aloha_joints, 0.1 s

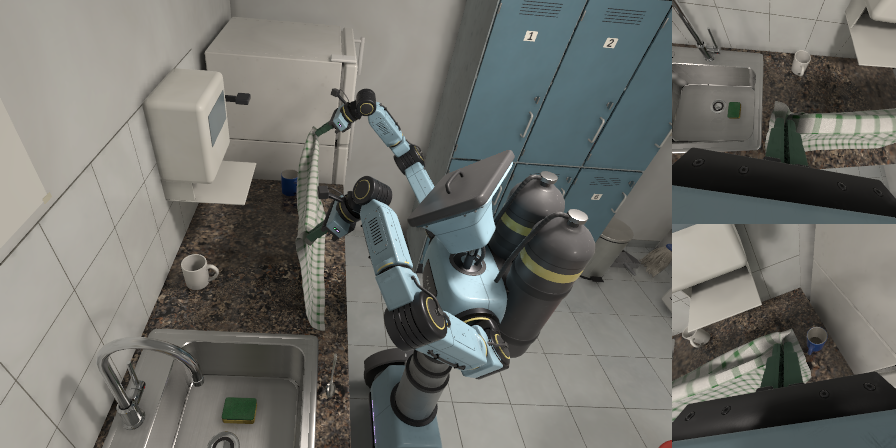R joints 126 75 -77 85 79 -93 16, 457 -551 377, 74 -15 -66, -18 -98 2, 3. L joints 133 18 -86 89 -84 88 -119, 457 14 377, 63 -13 -77, -21 -98 -1, 3. Torso joints 230. Camera 453 773 1064, -5 -76 -65, -100 0 8
[2.330, 0.317, -1.507, 1.550, -1.458, 1.536, -2.069, 0.03, 2.203, 1.304, -1.347, 1.482, 1.371, -1.615, 0.276, 0.03, 0.230]

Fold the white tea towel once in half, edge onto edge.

[2.331, 0.317, -1.508, 1.551, -1.458, 1.538, -2.069, 0.04, 2.203, 1.304, -1.347, 1.483, 1.370, -1.615, 0.277, 0.04, 0.230]
